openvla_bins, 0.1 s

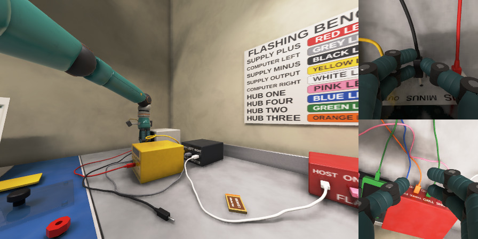R 361 -26 78, 0 100 0, -92 0 40, 21, tips 0 -19 146, 12 19 147, -12 19 147. L -177 137 591, 0 100 -5, -56 4 83, 4, tips 0 11 145, 12 -10 146, -12 -10 146. Base. Head 36 0. Camera 188, 0 -100 0

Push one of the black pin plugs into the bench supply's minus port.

128 128 128 128 128 128 43 128 128 128 128 128 128 128 128 128 127 128 128 128 128 128 0 128 128 128 128 128 128 128 128 128 128 128 128 128 128
